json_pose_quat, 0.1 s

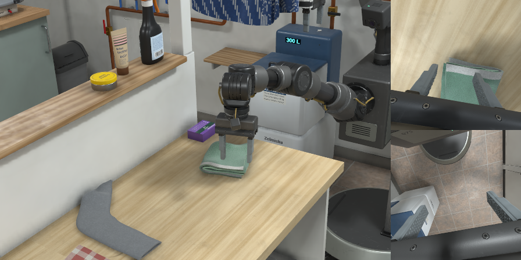R 312 52 207, 0 0 -100, 0 100 0, 110. L 162 877 64, -2 6 -100, 96 27 0, 66. Camera -604 2133 879, 52 -73 -44, -82 -57 -4
{"right": {"position": [0.312, 0.052, 0.207], "rotation": [0.000, 0.000, 1.000, -0.001], "gripper": 0.110}, "left": {"position": [0.162, 0.877, 0.064], "rotation": [0.027, -0.604, -0.797, -0.020], "gripper": 0.066}}

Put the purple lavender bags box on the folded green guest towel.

{"right": {"position": [0.313, 0.051, 0.207]}, "left": {"position": [0.175, 0.860, 0.079], "rotation": [0.021, -0.550, -0.835, -0.013], "gripper": 0.080}}
